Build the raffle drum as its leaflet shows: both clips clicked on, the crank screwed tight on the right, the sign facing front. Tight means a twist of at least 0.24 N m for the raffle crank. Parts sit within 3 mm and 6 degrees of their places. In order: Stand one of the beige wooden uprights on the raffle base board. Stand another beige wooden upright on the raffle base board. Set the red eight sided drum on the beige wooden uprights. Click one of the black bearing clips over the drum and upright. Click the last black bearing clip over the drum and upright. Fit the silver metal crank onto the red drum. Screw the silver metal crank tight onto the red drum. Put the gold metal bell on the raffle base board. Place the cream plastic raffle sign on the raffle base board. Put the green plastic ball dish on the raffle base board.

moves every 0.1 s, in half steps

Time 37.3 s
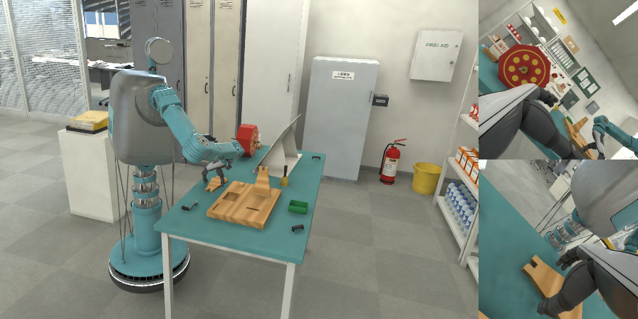C523 R478694624501599510406498534075t515502625i521592625m504592625e464625559 L458671722513487402401509486096t515512623i521394624m504394625e369644772

R500514500
hold
hold
Rt500502500i500497500m500497500
Rt500507500i500492500m500491500
Rt500511500i500488500m500488500
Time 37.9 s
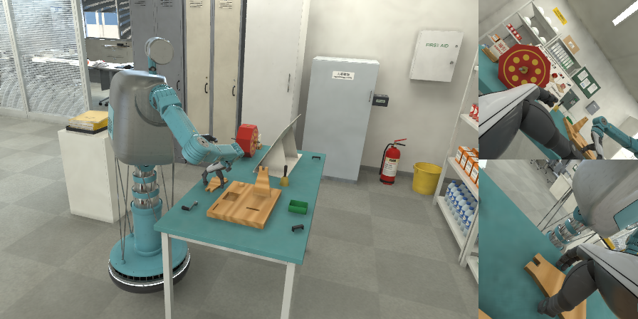C523 R478695624502599510406498534071t515504625i521589625m504589625e464626559 L458671722513487402401509486096t515512623i521394624m504394625e369644772

Rt500511500i500488500m500488500
Rt500510500i500490500m500490500
Rt500498500i500495500m500501500
Rt500503500i500498500m500499500
Rt501513499i499493499m500496499
Rt501524496i499488497m500492498
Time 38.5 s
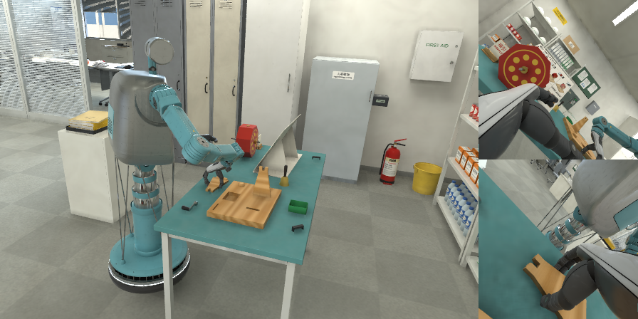C523 R478695624502599510406498534053t515511625i521577625m504581625e464626559 L458671722513487402401509486096t515512623i521394624m504394625e369644772

Rt501526496i499486497m500491498
Rt501527495i500483497m500489498
hold
hold
R500480500
R500458500
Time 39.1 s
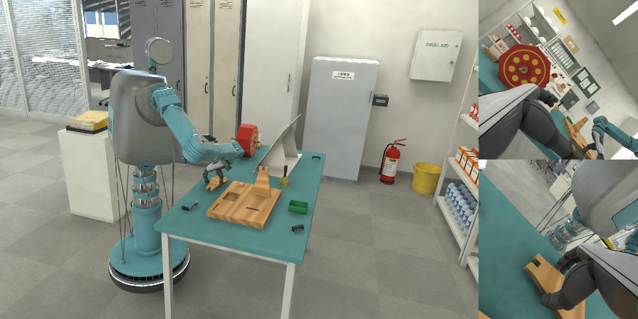C523 R478693624502599510406498534051t515512625i522576625m504580625e464625559 L458671722513487402401509486096t515512623i521394624m504394625e369644772

R500448500502502501500
R499448502501504503500
R497452503505512512500
R494460505507520519500
R492472506509524524500
